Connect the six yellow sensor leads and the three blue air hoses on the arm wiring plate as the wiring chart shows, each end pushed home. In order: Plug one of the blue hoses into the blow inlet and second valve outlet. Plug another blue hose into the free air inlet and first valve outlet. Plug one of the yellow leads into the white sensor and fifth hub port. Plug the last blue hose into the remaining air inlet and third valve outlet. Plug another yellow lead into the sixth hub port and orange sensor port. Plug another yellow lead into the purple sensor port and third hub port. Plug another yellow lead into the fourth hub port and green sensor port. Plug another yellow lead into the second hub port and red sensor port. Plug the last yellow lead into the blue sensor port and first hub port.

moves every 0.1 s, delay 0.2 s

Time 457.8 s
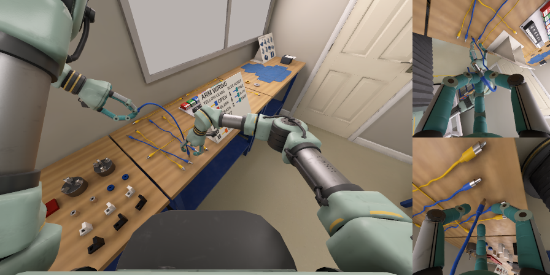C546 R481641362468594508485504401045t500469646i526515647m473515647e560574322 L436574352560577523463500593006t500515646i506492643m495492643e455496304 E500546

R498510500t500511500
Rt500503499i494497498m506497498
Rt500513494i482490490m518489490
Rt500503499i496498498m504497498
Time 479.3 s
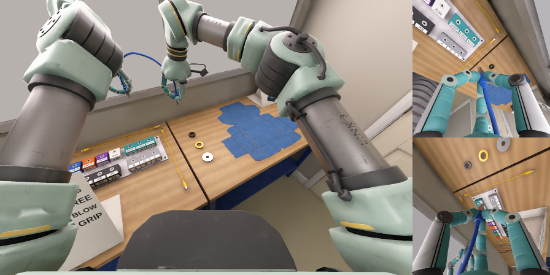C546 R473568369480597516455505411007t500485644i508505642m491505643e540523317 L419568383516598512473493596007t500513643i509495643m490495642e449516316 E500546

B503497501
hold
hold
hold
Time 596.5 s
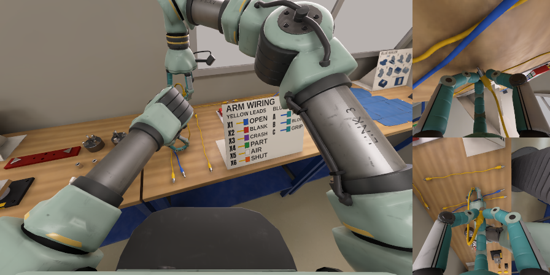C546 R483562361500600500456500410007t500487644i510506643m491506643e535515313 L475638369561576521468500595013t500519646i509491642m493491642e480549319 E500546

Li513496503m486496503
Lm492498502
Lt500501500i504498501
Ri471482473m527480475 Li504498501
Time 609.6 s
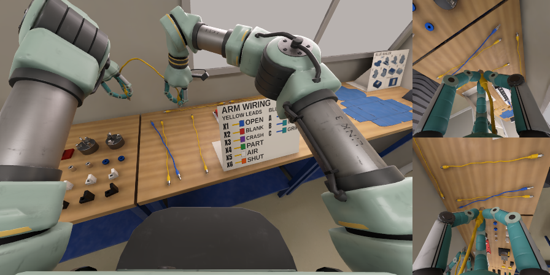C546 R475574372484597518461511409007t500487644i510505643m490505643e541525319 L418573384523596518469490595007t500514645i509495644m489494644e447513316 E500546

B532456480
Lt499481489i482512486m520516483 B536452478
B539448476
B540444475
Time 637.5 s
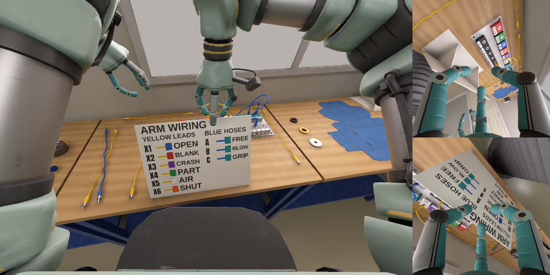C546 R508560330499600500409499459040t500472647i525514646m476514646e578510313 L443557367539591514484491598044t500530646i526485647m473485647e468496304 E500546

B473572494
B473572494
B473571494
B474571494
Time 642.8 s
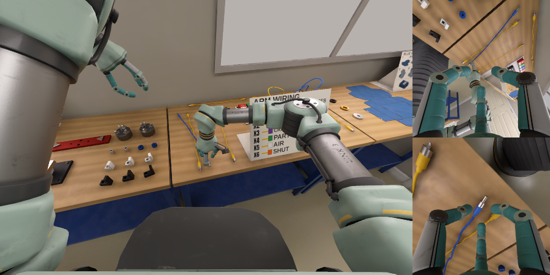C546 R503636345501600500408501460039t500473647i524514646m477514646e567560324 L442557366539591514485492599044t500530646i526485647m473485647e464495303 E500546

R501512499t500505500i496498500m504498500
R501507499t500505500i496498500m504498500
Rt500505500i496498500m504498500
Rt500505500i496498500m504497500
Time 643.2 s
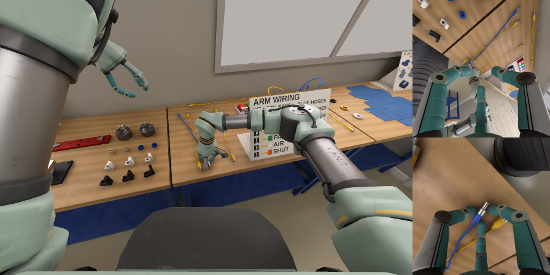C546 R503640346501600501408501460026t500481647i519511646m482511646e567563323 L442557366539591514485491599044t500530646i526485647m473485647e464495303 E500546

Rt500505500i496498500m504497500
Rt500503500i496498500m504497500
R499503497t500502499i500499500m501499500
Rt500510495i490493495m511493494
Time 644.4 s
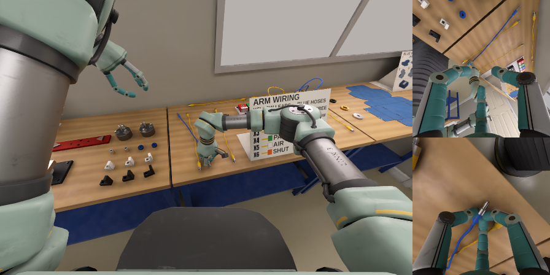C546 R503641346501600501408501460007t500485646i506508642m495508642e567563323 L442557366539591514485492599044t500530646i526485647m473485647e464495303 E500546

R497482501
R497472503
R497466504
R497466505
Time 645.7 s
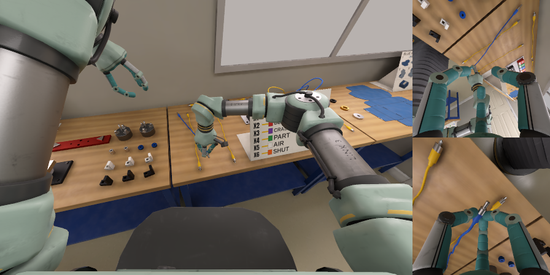C546 R501626348501600500408500460007t500485646i506508642m495508642e566553324 L442557366539591514485492599044t500530646i526485647m473485647e464495303 E500546

R504466498503495505500
R505452496505494507500
R506438496506492509500
R507429495508491510500
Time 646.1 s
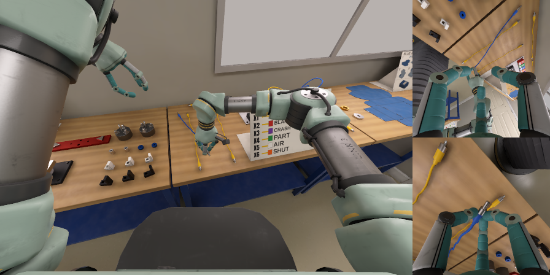C546 R502616348495600504411498455007t500485646i506508642m495508642e570549323 L442557366539591514485492599044t500530646i526485647m473485647e464495302 E500546

R507423495509490510500
R507421495509489510500
R507421495509489510500
R507421495510489510500
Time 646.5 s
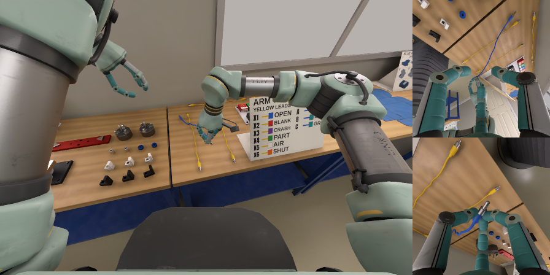C546 R503596347485598511416493447007t500485646i506508642m495508642e579537320 L442557366539591514485492599044t500530646i526485647m473485647e463495303 E500546

R507421495510490510500
R507422497511490509500
R507426504512489510500
R506433513513488510500
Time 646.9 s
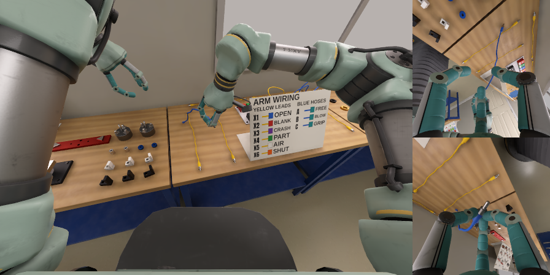C546 R506569346472594520424491436007t500485646i506508642m495508642e587527315 L442557366539591514485492599044t500530646i526485647m473485647e463495303 E500546

R505443528515487511500
R504453541516487511500 L500500499
R503463549517488511500 L501503500
R502473549516489510500 L502508502
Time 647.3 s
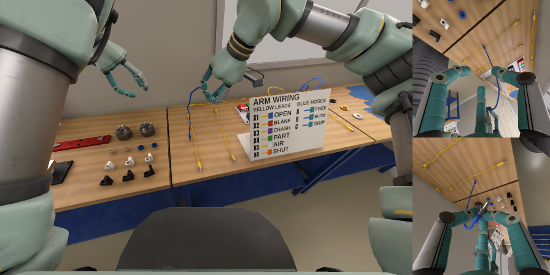C546 R507552356458586529435494425007t500485646i506508642m495508642e592522312 L442557366539591514485491599044t500530646i526485647m473485647e463495303 E500546

R502484541513492508500 L505517506
R501494529510494505500 L508527509
R501502517 L511537513
R500509507 L513544515
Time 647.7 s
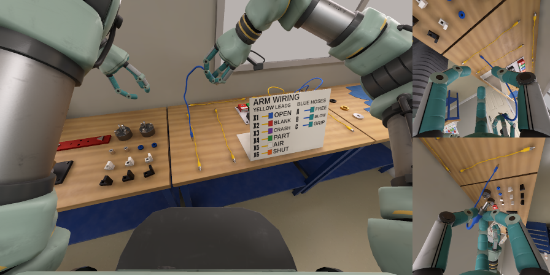C546 R507547368449578535442499418007t500485646i506508642m495508642e593525312 L444563368539591514485492599044t500530646i526485647m473485647e464498305 E500546

R500513502502500501500 L514549517
R500515499 L515551518
R500515498 L515551518
R499515498 L515551518
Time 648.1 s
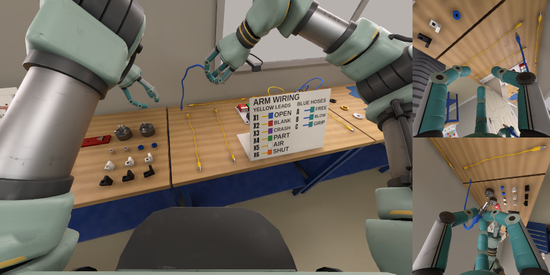C546 R507551370448577537443500418007t500485646i506508642m495508642e594528313 L448578374539591513485492599044t500530646i526485647m473485647e467507310 E500546

R499515498 L514551518
R499515498 L514551518
R499515498 L514551518
R500515498 L514551518
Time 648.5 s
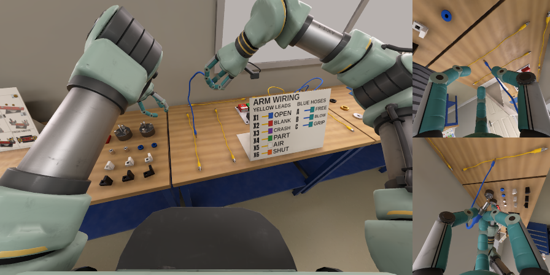C546 R507555370448577537443500418007t500485646i506508642m495508642e595532313 L452592379539591513485492599044t500530646i526485647m473485647e469519315 E500546

R500514499 L514548517
R500513499 L512543515
R499509499 L510534512
R499507498 L507524508
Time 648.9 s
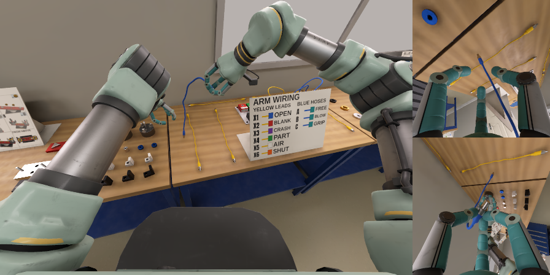C546 R507560370448577537443500418007t500485646i506508642m495508642e596535313 L456608385539591513485492599044t500530646i526485647m473485647e469532319 E500546

L504514504
hold
hold
L500500498501500500500
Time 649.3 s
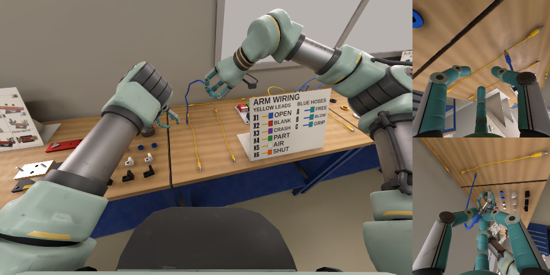C546 R507562370448577537443500418007t500485646i506508642m495508642e596536313 L458614387539591514485492599044t500530646i526485647m473485647e468537321 E500546

hold
hold
hold
hold
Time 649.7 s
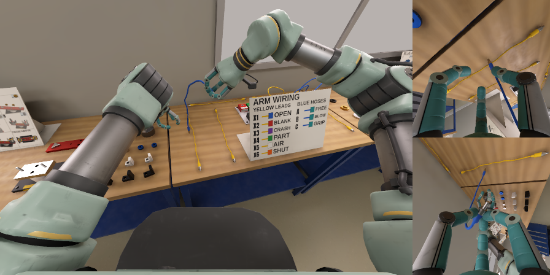C546 R507562370448577537443500418007t500485646i506508642m495508642e596536314 L458615388539591514485491598044t500530646i526485647m473485647e469537321 E500546

hold
hold
L497496497
L494493495e493496501
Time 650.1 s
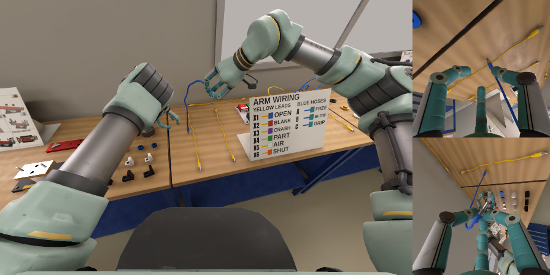C546 R507562370448577537443500418007t500485646i506508642m495508642e596536314 L458615388539591514485491598044t500530646i526485647m473485647e469537321 E500546

L489487492
L484482489
L479477486
L476474484
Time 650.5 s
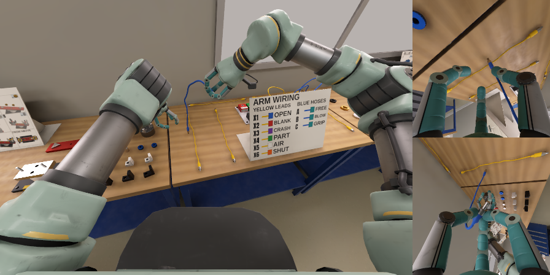C546 R507562370448577537443500418007t500485646i506508642m495508642e596536313 L456612386539591514485491598044t500530646i526485647m473485647e468534320 E500546

L475473484
L477475485
L482480487
L487485490
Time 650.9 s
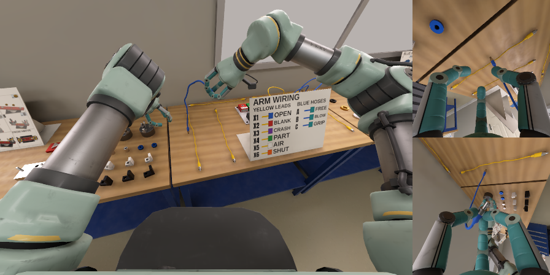C546 R507562370448577537443500418007t500485646i506508642m495508642e596536314 L448604381539591515485491598044t500530646i526485647m473485647e465527319 E500546

hold
hold
L498497498
hold
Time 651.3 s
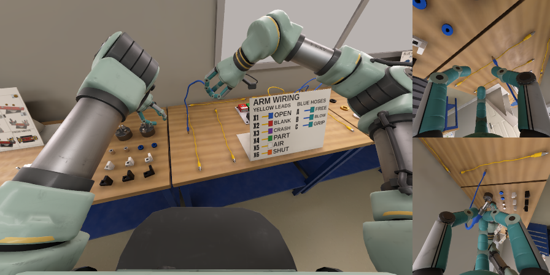C546 R507562370448577537443500418007t500485646i506508642m495508642e596536314 L446601380539591514485491598044t500530646i526485647m473485647e464524318 E500546

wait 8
R500497494 L501503499498499499500
R500495489 L502508499496498499500
R500492480500499501500 L504516500493496499500
R499489471 L506523501490495499500
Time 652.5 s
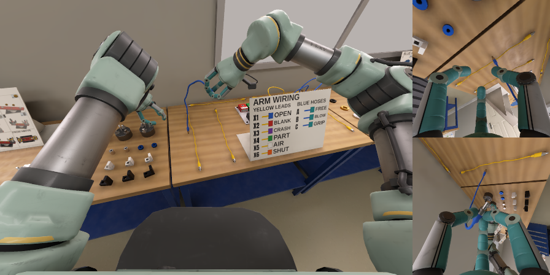C546 R507562369448577537443500418007t500485646i506508642m495508642e596536313 L446602380539591513484493598044t500530646i526485647m473485647e463525319 E500546

R499488466 L510528501488494498500
R500490465500499500500 L513529501487494498500
R499496470 L518524501489495498500
R499501477500499500500 L522518500492496499500
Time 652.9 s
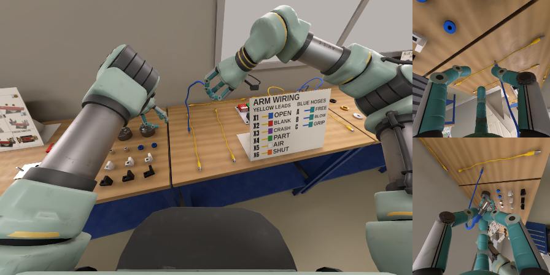C546 R507559361447576537443500418007t500485646i506508642m495508642e600534311 L448609380540591506479503598044t500530646i526485647m473485647e462533321 E500546

R500507486 L523510500
R500510492 L523505499
R500509496 L519501499
R499507498500499500500 L514499499
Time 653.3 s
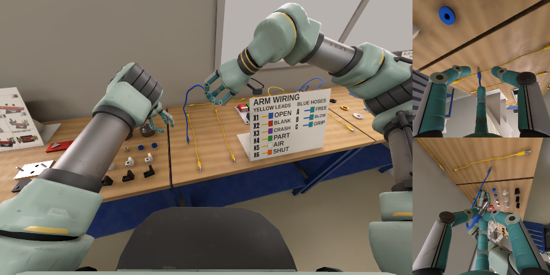C546 R507560355447577536444500417007t500485646i506508642m495508642e602535310 L454615381541591499476511596044t500530646i526485647m473485647e464538322 E500546

R499504498 L508499498
hold
hold
hold
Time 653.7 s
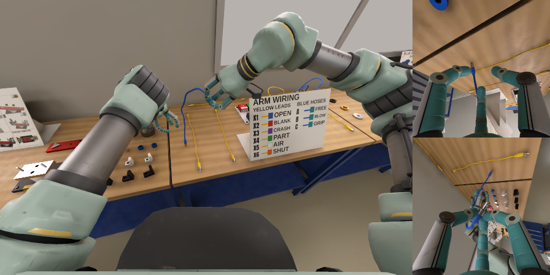C546 R507563354446577536444500417007t500485646i506508642m495508642e602536310 L458615381541591499475512596044t500530646i526485647m473485647e466538321 E500546

hold
hold
hold
hold
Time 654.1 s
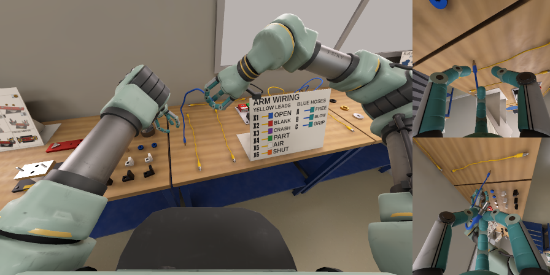C546 R507563354446577536445500417007t500485646i506508642m495508642e602536310 L459615381541591500475512596044t500530646i526485647m473485647e466538321 E500546

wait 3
L497496497
L495493496
L490487493
L485482490
L479477487
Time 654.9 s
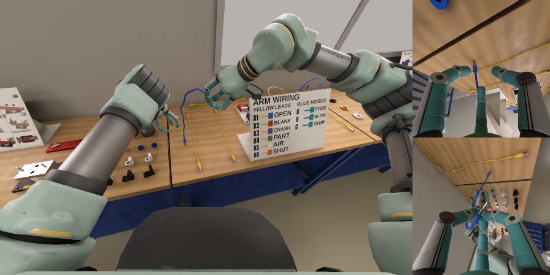C546 R507563354446577536445500417007t500485646i506508642m495508642e602536310 L457614380541591500475511596044t500530646i526485647m473485647e466537321 E500546

L476474485
L476473485
L478475486
L483480489
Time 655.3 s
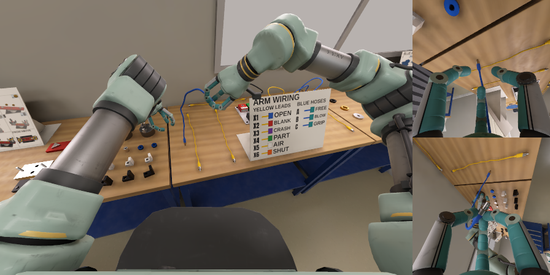C546 R507563354446577536445500417007t500485646i506508642m495508642e602536310 L451607376541591500475511596044t500530646i526485647m473485647e464531320 E500546

L487485492
hold
hold
hold
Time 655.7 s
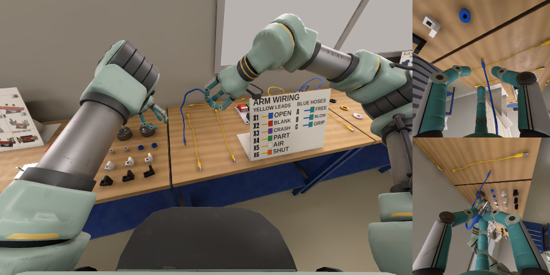C546 R507563354446577536445500417007t500485646i506508642m495508642e602536311 L446602374541591500475511596044t500530646i526485647m473485647e463527319 E500546

hold
L500498498
hold
R500498500
R500497504500499500500 L500500500501501500500
R501496510500497500500 L500503502
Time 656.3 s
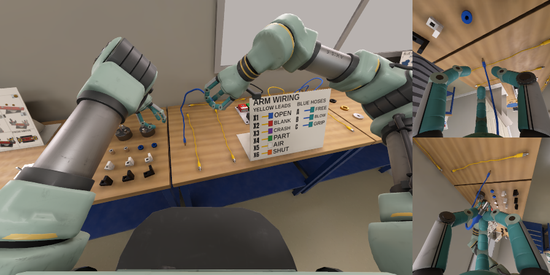C546 R507563354446577536445500417007t500485646i506508642m495508642e602536310 L446601374541591500475512596044t500530646i526485647m473485647e462526319 E500546

R502493520500494500500 L500506506503503500500
R503491529500490500500 L501510510505504500500
R504489540501487500500 L501513513508506500500
R505488546501485500500 L502516515509506500500
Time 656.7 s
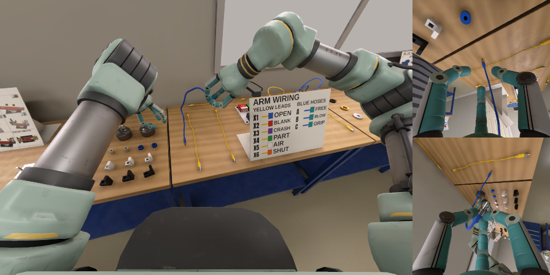C546 R507562360445577532449500414007t500485646i506508642m495508642e600537312 L446603376541591501478509597044t500530646i526485647m473485647e462528320 E500546

R505490545501486501500 L505517515509506500500
R504493540501488501500 L508516515507506500500e494517504
R503499529501491501500 L514515512506504500500e499516504
R502504519501494500500 L518514509e502515503
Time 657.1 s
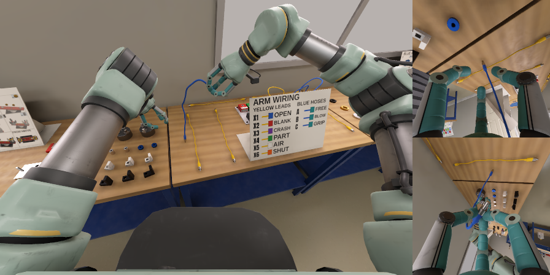C546 R508559372441577525461500408007t500485646i506508642m495508642e594536314 L447608380541591505484502599044t500530646i526485647m473485647e461532321 E500546

R501508509 L521512506
R501510503 L521510504501501500500
R500509500 L518508502
R500507499 L513506501
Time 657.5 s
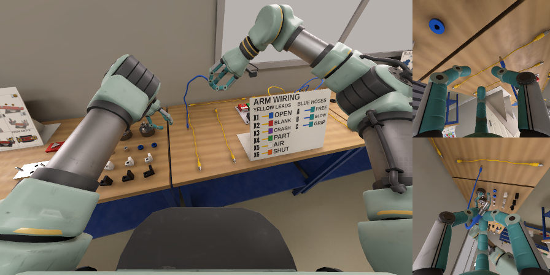C546 R509560378439577521467500405007t500485646i506508642m495508642e591537316 L453612383541591508486498599044t500530646i526485647m473485647e463535321 E500546

hold
hold
hold
hold
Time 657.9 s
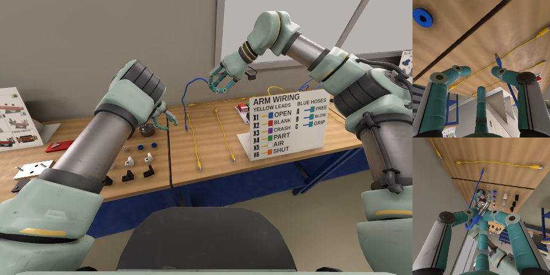C546 R509563378439577521467500405007t500485646i506508642m495508642e591538316 L457615384541591508487498599044t500530646i526485647m473485647e465536321 E500546

hold
hold
R500499499 L500502502503502501500
L501507507506504501500
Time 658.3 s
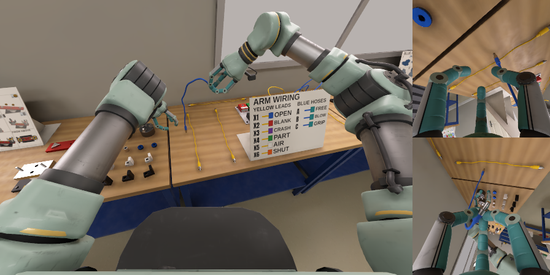C546 R509563378439577521467500405007t500485646i506508642m495508642e591538316 L457615384541591508487498599044t500530646i526485647m473485647e465536321 E500546

L504515514510506502500
L509521519512507503500
L519526521510506503500
L528527522507504502500
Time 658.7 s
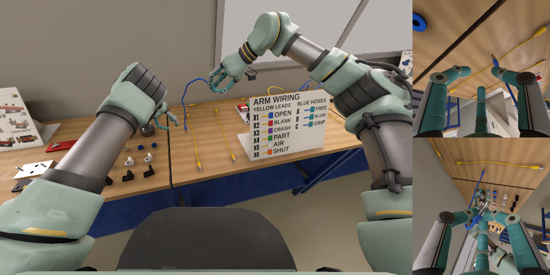C546 R509563379439577521467500405007t500485646i506508642m495508642e591538316 L457617387541591512491491599044t500530646i526485647m473485647e465539322 E500546

L532527519
L531526516
L525525512
L518522508t500497500i496502500m504502500
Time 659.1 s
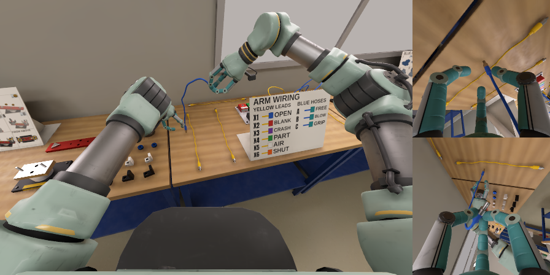C546 R509563379439577521467500405007t500485646i506508642m495508642e591538316 L465626395539591516496484599044t500530646i526485647m473485647e466549322 E500546

L510516504t500489500i490506500m510506500
L505509501t500497500i496503499m504502499
L502504499t500487495i483510492m517509492
Lt500496500i496502500m504502500
